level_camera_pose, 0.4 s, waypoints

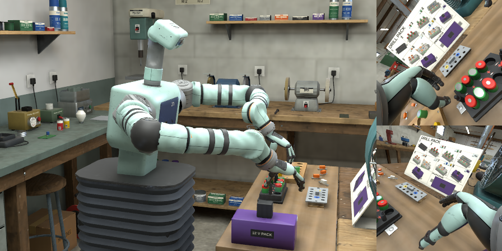R 282 444 1406, 7 86 50, 99 0 -14, 81, tips 13 -10 103, 18 89 104, 3 90 105. L 325 449 1674, 3 100 2, -95 2 31, 26, tips 13 -20 104, 18 -58 105, 3 -59 105. Base. Camera 542, 0 18 98, 100 0 0
R570611602507586550599500486081t500500500i500500500m500500500 L581612669503600502405502531026t500500500i500500500m500500500 B500500500

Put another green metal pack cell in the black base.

R570611601 L588614696501600501405501532032t500504500i500496500m500496500
